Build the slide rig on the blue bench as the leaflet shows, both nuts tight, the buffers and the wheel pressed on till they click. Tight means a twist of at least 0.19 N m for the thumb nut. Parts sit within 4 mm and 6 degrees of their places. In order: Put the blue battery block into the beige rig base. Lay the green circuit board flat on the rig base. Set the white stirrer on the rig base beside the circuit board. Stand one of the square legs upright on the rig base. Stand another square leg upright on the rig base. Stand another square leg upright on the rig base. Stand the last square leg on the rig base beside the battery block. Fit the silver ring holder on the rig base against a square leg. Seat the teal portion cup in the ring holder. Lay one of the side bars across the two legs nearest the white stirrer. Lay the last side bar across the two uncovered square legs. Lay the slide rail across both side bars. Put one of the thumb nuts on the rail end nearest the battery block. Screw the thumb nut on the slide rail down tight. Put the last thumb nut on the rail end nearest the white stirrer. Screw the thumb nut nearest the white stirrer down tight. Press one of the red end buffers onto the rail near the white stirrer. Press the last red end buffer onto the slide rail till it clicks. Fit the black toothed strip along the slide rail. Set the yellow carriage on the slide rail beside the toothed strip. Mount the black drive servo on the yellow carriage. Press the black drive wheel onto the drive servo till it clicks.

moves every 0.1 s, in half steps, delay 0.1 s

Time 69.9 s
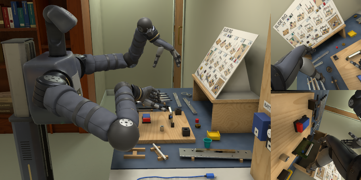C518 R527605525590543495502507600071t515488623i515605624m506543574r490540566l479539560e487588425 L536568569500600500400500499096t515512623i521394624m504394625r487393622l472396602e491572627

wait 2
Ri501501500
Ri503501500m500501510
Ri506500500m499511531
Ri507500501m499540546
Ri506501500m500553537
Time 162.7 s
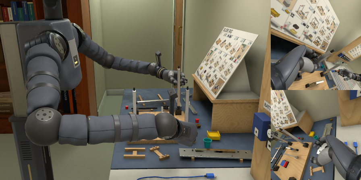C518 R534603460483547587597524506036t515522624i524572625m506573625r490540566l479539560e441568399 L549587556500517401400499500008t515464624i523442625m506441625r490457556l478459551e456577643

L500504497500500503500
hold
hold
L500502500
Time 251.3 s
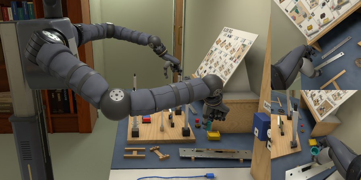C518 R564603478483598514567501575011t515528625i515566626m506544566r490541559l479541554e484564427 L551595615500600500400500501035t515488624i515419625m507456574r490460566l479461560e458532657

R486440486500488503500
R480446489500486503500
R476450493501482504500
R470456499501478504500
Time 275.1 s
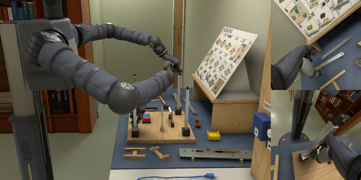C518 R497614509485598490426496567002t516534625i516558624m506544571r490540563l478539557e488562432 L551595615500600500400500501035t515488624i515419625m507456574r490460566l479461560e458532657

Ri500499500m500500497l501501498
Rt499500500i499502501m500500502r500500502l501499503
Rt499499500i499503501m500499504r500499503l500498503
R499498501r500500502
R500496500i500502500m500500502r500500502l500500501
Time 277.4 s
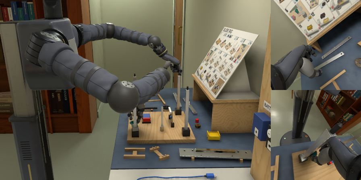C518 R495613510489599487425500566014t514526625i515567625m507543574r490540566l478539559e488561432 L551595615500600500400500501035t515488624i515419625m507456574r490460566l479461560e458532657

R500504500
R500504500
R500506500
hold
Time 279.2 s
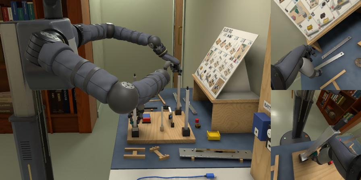C518 R495614510489599487425501566011t515528625i515565626m507543571r490540563l479539557e488562432 L551595615500600500400500501035t515488624i515419625m507456574r490460566l479461560e458532657

R500498500501502501500r500501498l500501499
R503498500501506501500
R503500500500510500500
R501500499500510500500
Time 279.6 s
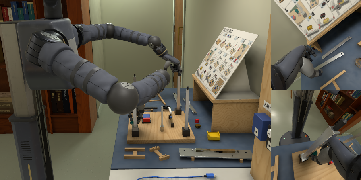C518 R496614510488599488427500569011t515528625i515565626m507543569r490541561l479540555e487562431 L551595615500600500400500501035t515488624i515419625m507456574r490460566l479461560e458532657

R501498499500510500500
R501500499500512500500
R501500499500512500500
R501500499500510500500
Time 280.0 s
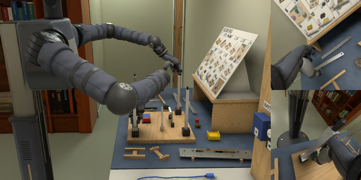C518 R496614510487598489433500575011t514528625i515565626m507543569r490541561l479540555e486562429 L551595615500600500400500501035t515488624i515419625m507456574r490460566l479461560e458532657

R501498499500510500500
R501498499500512500500
R501500499500510500500
R501500499500506500500
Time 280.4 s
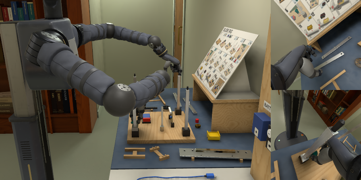C518 R496614509486598489440500580011t514528625i515565626m507543569r490541561l479540555e485562428 L551595615500600500400500501035t515488624i515419625m507456574r490460566l479461560e458532657

hold
R500500500
hold
hold
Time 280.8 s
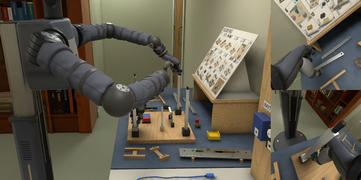C518 R497614509486598490441500581011t514528625i515565626m507543569r490541561l479540555e485562427 L551595615500600500400500501035t515488624i515419625m507456574r490460566l479461560e458532657

hold
R500498500
R499496501
R499496501
R499496501
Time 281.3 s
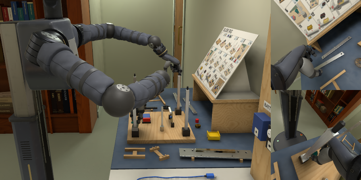C518 R496613510486598490441500581011t514528625i516565626m507543569r490541561l479540555e485562427 L551595615500600500400500501035t515488624i515419625m507456574r490460566l479461560e458532657

R500496500
R500496500
hold
Rt501503499i500498499m500501499
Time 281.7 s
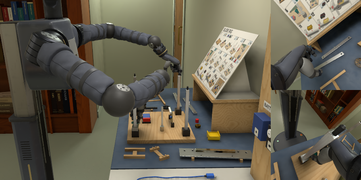C518 R496613510486599490441500581006t515532624i516562625m507543569r490541561l479540555e485562427 L551595615500600500400500501035t515488624i515419625m507456574r490460566l479461560e458532657

Rt500500501i499500501m499500506r500499505l500499504
Rt500501500i499499500m499500505
R497500503499496501500t500499500i500501500m500500504
R494498506496492504500t500498500i500502500e512492514
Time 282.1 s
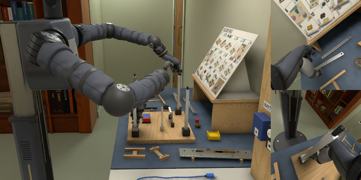C518 R496613510486598489440500580004t515533624i515561625m506543573r490540565l478539559e485562428 L551595615500600500400500501035t515488624i515419625m507456574r490460566l479461560e458532657

R493498507494488506500m500500501
R493498507493484507500t500497500i499502500
R492498506492482509500t500498500
R492498506492482509500t500498500i500502500
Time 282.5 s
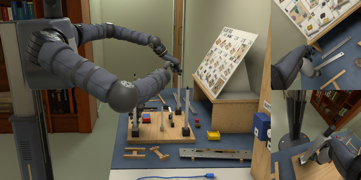C518 R494612511482597482431501573009t515530624i515564625m506543574r490540566l478539559e489561434 L551595615500600500400500501035t515488624i515419625m507456574r490460566l479461560e458532657

R492500506493484507500
R494500506494488506500
R497506503497494503500
R499512501
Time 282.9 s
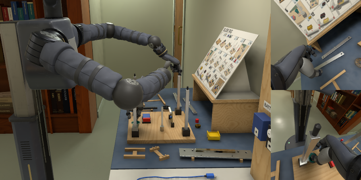C518 R493612512480595477425500566011t515529624i515565625m506543574r490540566l478539559e491561438 L551595615500600500400500501035t515488624i515419625m507456574r490460566l479461560e458532657

R500514500
R499512499
R497510500
R499508501
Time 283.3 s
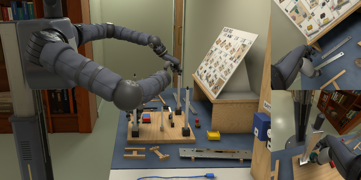C518 R493615512480595477425500566011t515529624i515565625m506543574r490540566l478539559e491563439 L551595615500600500400500501035t515488624i515419625m507456574r490460566l479461560e458532657

R501506501
R500504500
R500502500
hold
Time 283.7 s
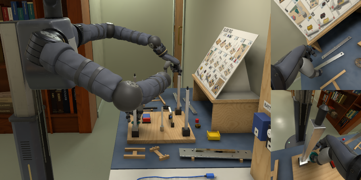C518 R493616512480595477425500566011t515529624i515565625m506543574r490540566l478539559e491563439 L551595615500600500400500501035t515488624i515419625m507456574r490460566l479461560e458532657

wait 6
R499500499
R499500496
hold
R499498499
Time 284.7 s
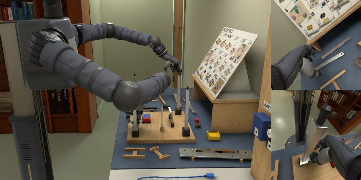C518 R493616512480595477425500566010t515529624i515565625m506543574r490540566l478539559e490563439 L551595615500600500400500501035t515488624i515419625m507456574r490460566l479461560e458532657

R497500497
hold
R497500497
Rt501498501
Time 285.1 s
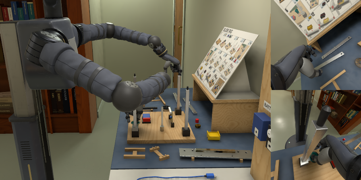C518 R492616511480595477425500566010t514529624i515565625m506543574r490540566l478539559e490563438 L551595615500600500400500501035t515488624i515419625m507456574r490460566l479461560e458532657

R496500499
hold
hold
Rt502498500
hold
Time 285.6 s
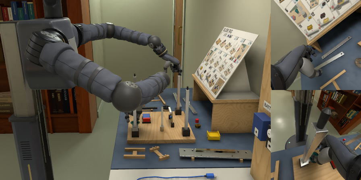C518 R492616511480595477425500566010t514529624i515565625m506543574r490540566l478539559e490563438 L551595615500600500400500501035t515488624i515419625m507456574r490460566l479461560e458532657

hold
Rt503498501
hold
hold
hold
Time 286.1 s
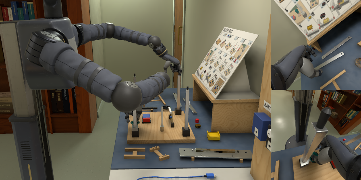C518 R492616511480595477425500566010t514529624i515565625m506543574r490540566l478539559e490563438 L551595615500600500400500501035t515488624i515419625m507456574r490460566l479461560e458532657

hold
R500498500
R500496500t503497500
R499492501
R499490501
R500488500
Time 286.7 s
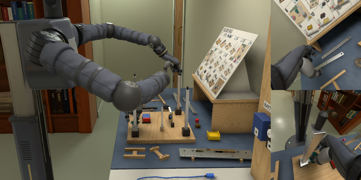C518 R492615512480595477425500566012t516527624i515565625m506543574r490540566l478539559e490563438 L551595615500600500400500501035t515488624i515419625m507456574r490460566l479461560e458532657

R500488500
R500488500
R501488499t499500500
R504492499503500497500t498501500
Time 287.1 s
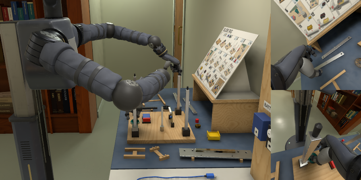C518 R492613512480595477425500566013t517526624i515565625m506543574r490540566l478539559e491562438 L551595615500600500400500501035t515488624i515419625m507456574r490460566l479461560e458532657

R507498496507500496500i500501500
R508500494508500494500
R510500493507500493500t499499500i499502500
R508500494507500493500
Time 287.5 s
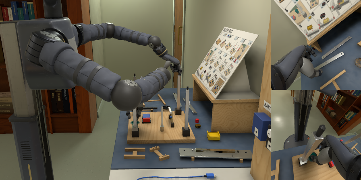C518 R494612511484597481425500566012t515527624i516566625m506543574r490540566l478539559e490561435 L551595615500600500400500501035t515488624i515419625m507456574r490460566l479461560e458532657

R508502494507500493500t500499500
R506504494507500493500
R503504494506500497500
R501502496
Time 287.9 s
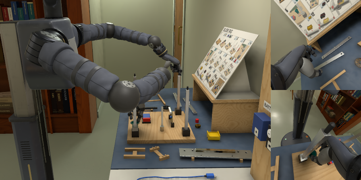C518 R496613510488598486425500566014t515526624i515567625m506543574r490540566l478539559e488562433 L551595615500600500400500501035t515488624i515419625m507456574r490460566l479461560e458532657

R501502499501500499500
hold
hold
hold
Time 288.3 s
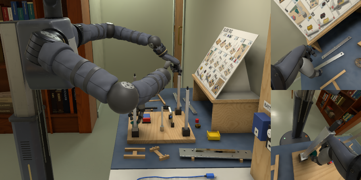C518 R496613510489599487425500566014t515526624i515567625m506543574r490540566l478539559e488562432 L551595615500600500400500501035t515488624i515419625m507456574r490460566l479461560e458532657

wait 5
R501500499t500501500i500499500
hold
R503500497
hold
hold
hold
R500502500
hold
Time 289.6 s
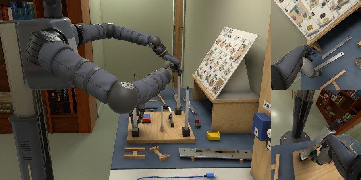C518 R496613509489599487425500566013t515527624i515566625m506543574r490540566l478539559e488562432 L551595615500600500400500501035t515488624i515419625m507456574r490460566l479461560e458532657

R500504500
R500506500
hold
hold
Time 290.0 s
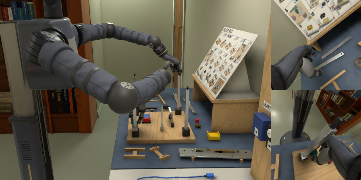C518 R497614509489599487425500566013t515527624i515566625m506543574r490540566l478539559e488562432 L551595615500600500400500501035t515488624i515419625m507456574r490460566l479461560e458532657

hold
Rt500505500i500496500
hold
Rt500501500i500499500
Rt500505499i501496499m500500498r500501499l501500499
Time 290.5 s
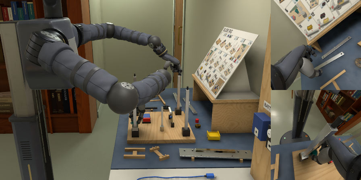C518 R496614509489599487425500566007t515531625i515563625m506543574r490540566l478539559e488562432 L551595615500600500400500501035t515488624i515419625m507456574r490460566l479461560e458532657

Rm500500497r500500498l501500498
Rt500501500i500499500m500500501r500500501l500500501
Rt500503499i500499500m500500501r500500501l500500501
Rm500500499r500501499l500500499
Rm500500497r500500497
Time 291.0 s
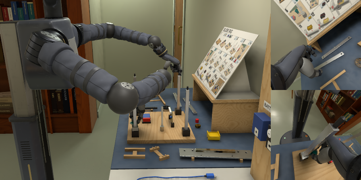C518 R497614509489599487425500566004t515533624i516560625m506543573r490540565l479539559e488562432 L551595615500600500400500501035t515488624i515419625m507456574r490460566l479461560e458532657

Rr500500498
Rt500502500r500500499
R500496500t500499500i499502500m500500501r500500501l500500501
R499494501t500498500i499504500m500500502r500500502l500500502e506492500
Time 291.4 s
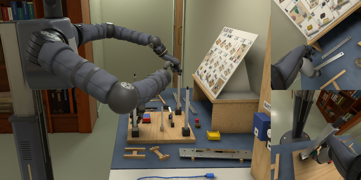C518 R497614509489599487425500566003t515533624i516560625m506543571r490540563l479539557e488562432 L551595615500600500400500501035t515488624i515419625m507456574r490460566l479461560e458532657

Ri499503501m500500502
R497498503t500495501i500505501m500500502r500500502
R496498501t500496500
R496498501i500503500
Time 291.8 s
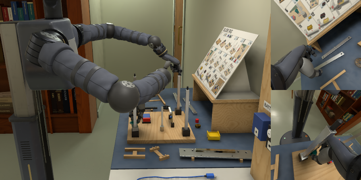C518 R496613510489599487425500566011t515529624i516565625m506543574r490540566l478539559e488561432 L551595615500600500400500501035t515488624i515419625m507456574r490460566l479461560e458533657

hold
Rt500499500
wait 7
Rt500499500
hold
hold
hold
R500502500
hold
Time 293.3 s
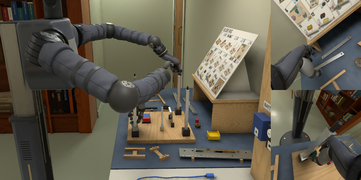C518 R496613510489599487425500566014t515526624i515567625m506543574r490540566l478539559e488561432 L551595615500600500400500501035t515488624i515419625m507456574r490460566l479461560e458533657

R499504501
hold
R500502500
R501502499
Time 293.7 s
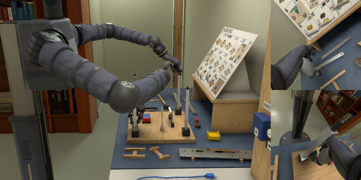C518 R496614510489599487425500566014t515526624i515567625m506543574r490540566l478539559e488562432 L551595615500600500400500501035t515488624i515419625m507456574r490460566l479461560e458533657

hold
R500502500
hold
hold
Ri499501500
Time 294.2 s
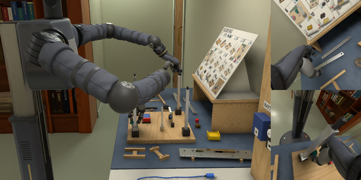C518 R496614510489599487425500566014t515526624i515567625m506543574r490540566l478539559e488562433 L551595615500600500400500501035t515488624i515419625m507456574r490460566l479461560e458533657

hold
hold
R499500499
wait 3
Rt500504500i500495500
hold
Rt500504500
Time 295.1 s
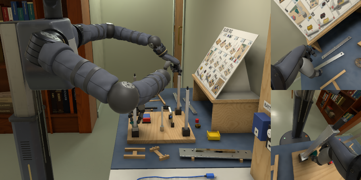C518 R496614510489599487425500566011t515528624i515565626m506543574r490540566l478539559e488562432 L551595615500600500400500501035t515488624i515419625m507456574r490460566l479461560e458533657

Rt500502500
Rt500504499i501495498m500500498r500500498l501500498
Rm500500497r500500497
Rm500500497r500500497l500500497
Rm500500497r500500497
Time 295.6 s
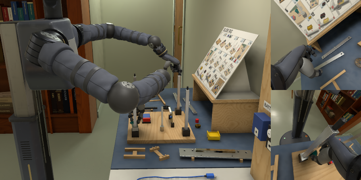C518 R496614510489599487425500566011t515528624i515565625m507544571r490540563l479539557e488562432 L551595615500600500400500501035t515488624i515419625m507456574r490460566l479461560e458533657

hold
R501500501500504500500
R501500501500506500500
R500500500500508500500m500500499r500501499l500501499
R501500499500510500500
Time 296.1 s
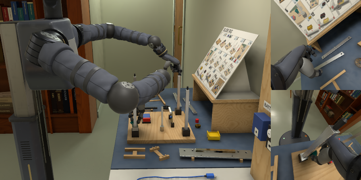C518 R496614510489599488427500569011t515528624i515565625m507544569r490540561l478539556e488562432 L551595615500600500400500501035t515488624i515419625m507456574r490460566l479461560e458533657

R501500499500512500500
R500500500500512500500
R500500500500510500500
R500500500500510500500
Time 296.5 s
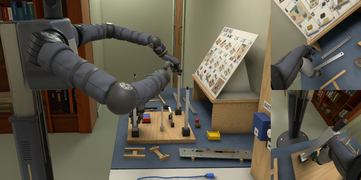C518 R496614510488599488433500575011t514528624i515565625m507544569r490541561l478540555e486562430 L551595615500600500400500501035t515488624i515419625m507456574r490460566l479461560e458533657

R499500499500512500500
R499500499500512500500
R500500500500510500500
R500500500500508500500
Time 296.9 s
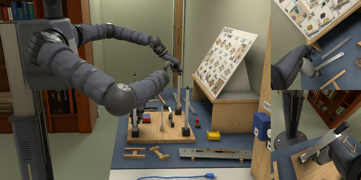C518 R496614510487599489440500580011t513528624i515564625m507544569r490541561l478540555e485562428 L551595615500600500400500501035t515488624i515419625m507456574r490460566l479461560e458533657

hold
hold
Rt502504499
Rt502502500i500497500m500500501r500500501l501500501
Rt502500500i500501500m500499503r500500502l501499503
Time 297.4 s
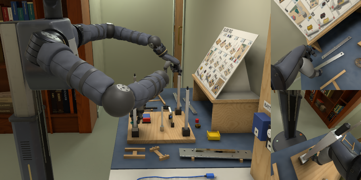C518 R496614510486599490442501581011t513528624i515564625m507544569r490541561l479540555e485562427 L551595615500600500400500501035t515488624i515419625m507456574r490460566l479461560e458533657

Rt502499500i500503500m500499504r499500503l500499504
Rt501498500r499500503l500499503
Rm499500502r500500502
Rt500499500m499501502r500500502l500500501
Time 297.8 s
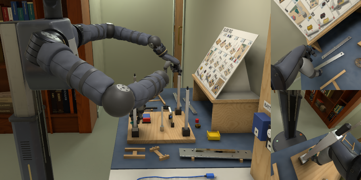C518 R496614510486599490442500581014t515526624i515567625m506543573r490541565l479539559e485562427 L551595615500600500400500501035t515488624i515419625m507456574r490460566l479461560e458533657

hold
R500498500r500499501
R500494500
R500490500500498500500
R499490499500492500500t500499500
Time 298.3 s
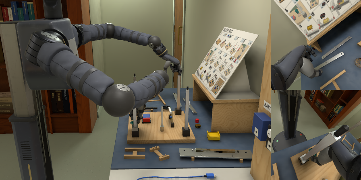C518 R496613510487599490441501581014t515526624i515568625m506543574r490540566l478539560e485562427 L551595615500600500400500501035t515488624i515419625m507456574r490460566l479461560e458533657

R497494497503486500500
R497496497504480499500t500499500i500501500
R499496499503478497500
R500496500500478497500t500499500
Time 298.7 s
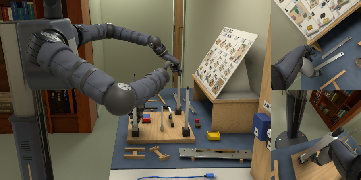C518 R496612510489599490432499574016t515525624i516568625m506543574r490540566l478539560e486562428 L551595615500600500400500501035t515488624i515419625m507456574r490460566l479461560e458533657

R499496499501478499500i499501500
R497494497501478499500t500499500
R499496499501480499500e510490510
R499498499501484499500
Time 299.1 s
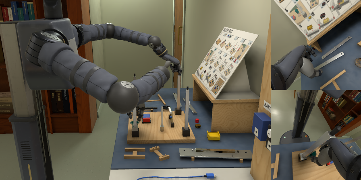C518 R496611509492599490420500560017t515524624i515569625m506544574r490540566l478539560e488561432 L551595615500600500400500501035t515488624i515419625m507456574r490460566l479461560e458532657

R499498499501488499500
R499500499501492499500
hold
hold
